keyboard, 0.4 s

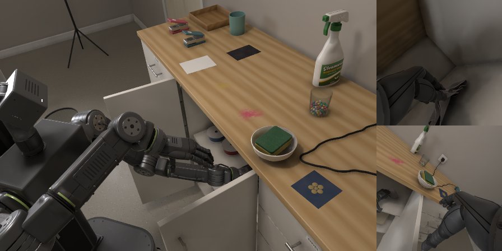R -67 579 537, 17 98 2, 98 -17 9, 81, tips 13 -10 103, 18 89 104, 3 90 105, -11 90 102, -24 88 86. L 173 1025 827, 59 80 12, -78 60 -16, 1, tips 12 -30 106, 17 -43 106, 3 -44 107, -11 -38 102, -24 -40 92. Camera 1562, -8 64 76, 99 13 0

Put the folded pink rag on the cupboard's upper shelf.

L> a9 r9 w25 x1
